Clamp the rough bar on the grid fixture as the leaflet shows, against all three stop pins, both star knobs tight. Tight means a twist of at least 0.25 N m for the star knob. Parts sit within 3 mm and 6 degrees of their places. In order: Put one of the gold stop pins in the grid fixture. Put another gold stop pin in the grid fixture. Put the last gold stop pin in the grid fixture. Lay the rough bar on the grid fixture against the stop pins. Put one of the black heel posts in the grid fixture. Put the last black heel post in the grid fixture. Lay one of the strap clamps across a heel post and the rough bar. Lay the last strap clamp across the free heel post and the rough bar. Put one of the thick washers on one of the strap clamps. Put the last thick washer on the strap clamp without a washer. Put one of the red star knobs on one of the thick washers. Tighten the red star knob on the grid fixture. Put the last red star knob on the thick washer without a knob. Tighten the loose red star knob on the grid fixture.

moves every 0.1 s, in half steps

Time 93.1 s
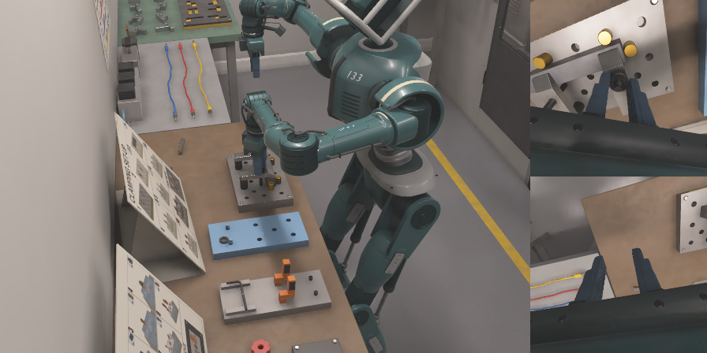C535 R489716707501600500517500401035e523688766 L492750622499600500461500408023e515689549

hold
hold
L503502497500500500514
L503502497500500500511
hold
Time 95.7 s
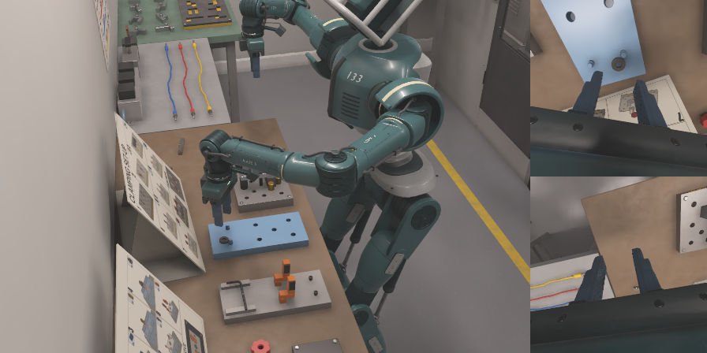C535 R489716707501600500517500401035e523688766 L469745564500600500465500406041e534688526

L500500500
hold
L498502501
L498516501
L498534501
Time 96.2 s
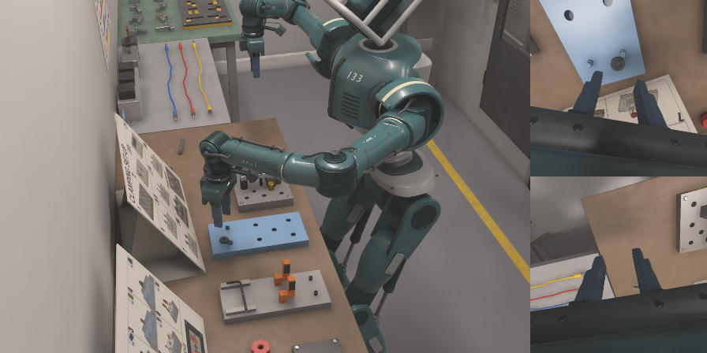C535 R489716707501600500517500401035e523688766 L468746564500600500465500406041e533688526

L499542503
L499544503
L499546503
L498548501
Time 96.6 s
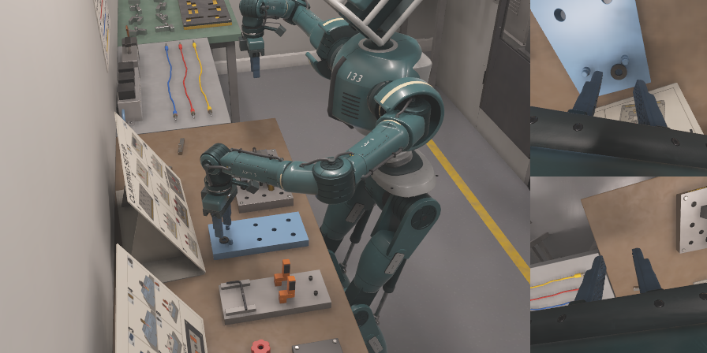C535 R489716707501600500517500401035e523688766 L468756564500600500465500406041e533693527

L497544499
L498536501
L498520501
L500508500
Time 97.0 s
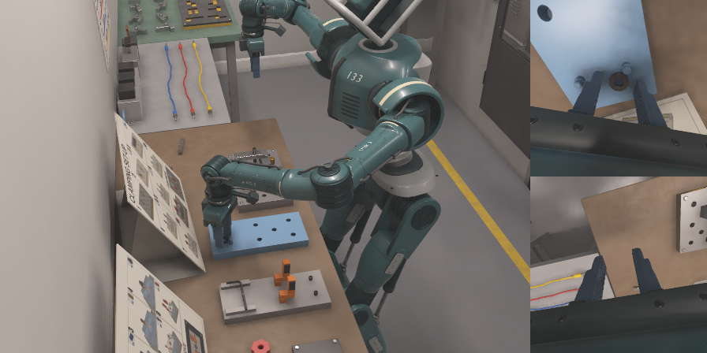C535 R489716707501600500517500401035e523688766 L468763564500600500465500406041e532697528

hold
L500500500500500500472
hold
hold
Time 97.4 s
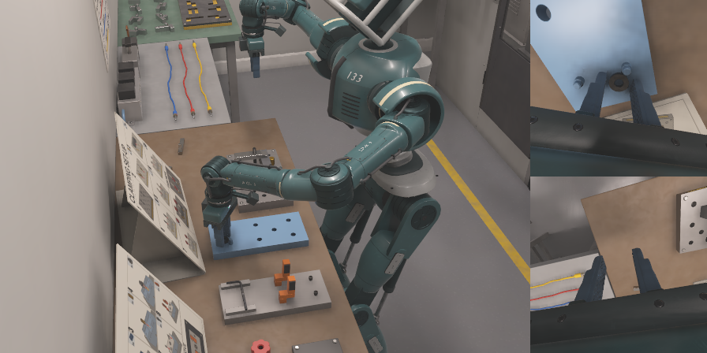C535 R489716707501600500517500401035e523688766 L468763564500600500465500406027e532697527

hold
hold
hold
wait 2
L500482500
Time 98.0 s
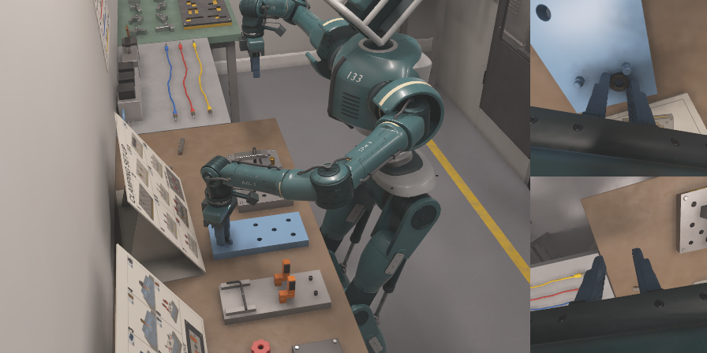C535 R489716707501600500517500401035e523688766 L468763564500600500465500406023e532697528

L501464497
L501448502e504468494
L503442509
L507452527500498500500
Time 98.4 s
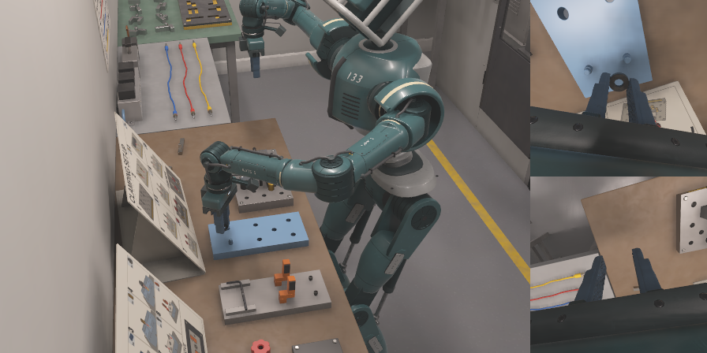C535 R489716707501600500517500401035e523688766 L468752566499600500465500406023e532691527

L509472539
L509492544
L508504537
L505506521502498499500
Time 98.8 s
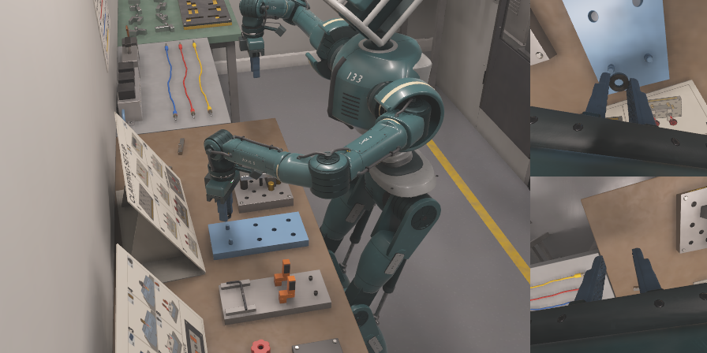C535 R489716707501600500517500401035e523688766 L470751574499600500466500406023e531690529

hold
L500500500
hold
L501498504
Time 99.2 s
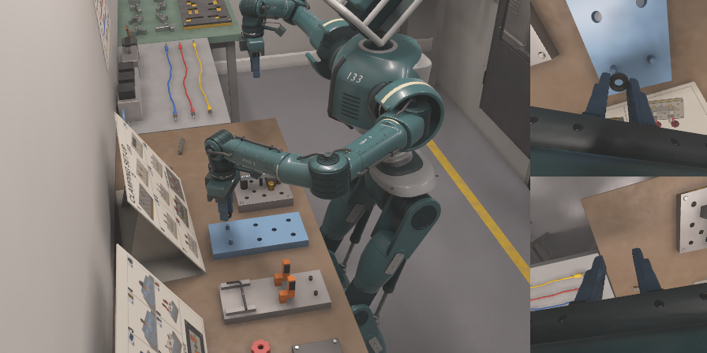C535 R489716707501600500517500401035e523688766 L470751574500600501467500406023e531691529

L506492523
L512484547498498501500
L519480576498496501500
L525478599500496500500
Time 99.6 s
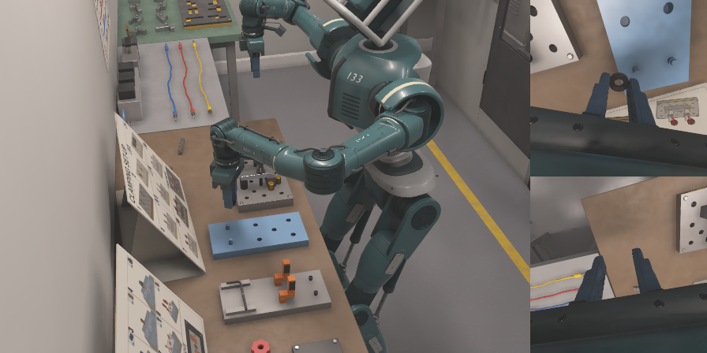C535 R489716707501600500517500401035e523688766 L474748586499600500468499405023e528689531

L527478609502496499500
L525478610501496497500e457484555
L522478609499494498500
L523476611500494500500
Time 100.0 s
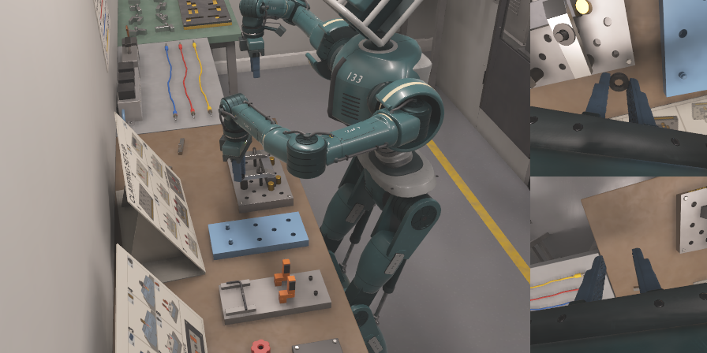C535 R489716707501600500517500401035e523688766 L479743609500600499472499404023e519687543

L525472610
L526474607500496500500
L525482605500494500500e469484576
L523492606502494499500
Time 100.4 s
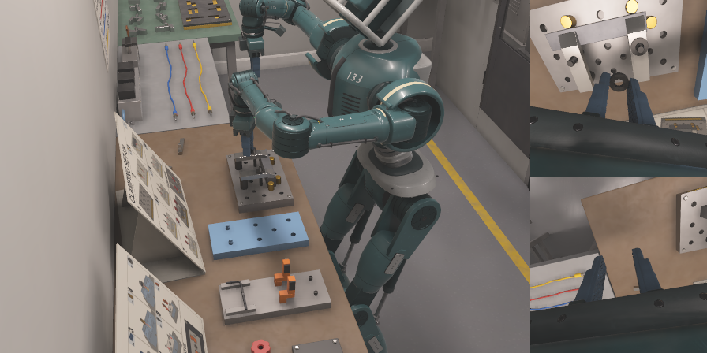C535 R489716707501600500517500401035e523688766 L485738632500600499476499403023e512684559

L521506599
L520518582500498500500
L512530549501498502500
L503536520
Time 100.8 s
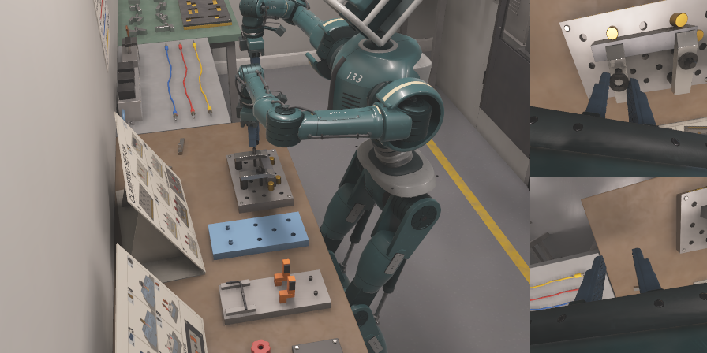C535 R489716707501600500517500401035e523688766 L488743647499600500477499403023e508685573

L499526504
hold
hold
hold
L499500498
